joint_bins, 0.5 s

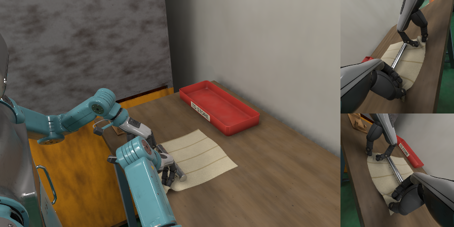R joints 61 16 -66 115 29 -90 49, 449 23 895, 0 1 -100, 87 49 0, 14, tips 14 28 124, 21 56 125, 4 57 125. L joints 31 39 -24 129 44 -87 15, 450 186 895, 0 0 -100, -86 51 0, 14, tips 15 -29 125, 21 -60 126, 4 -57 125. Torso joints 269. Base. Camera 224 -611 1547, 33 78 -52, 89 -44 -9

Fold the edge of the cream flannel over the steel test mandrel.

129 126 128 125 128 129 127 0 128 133 128 128 123 127 128 122 128 131 126 127 126 128 127 128 0 128 122 128 128 135 127 128 134 128 128 128 128 128
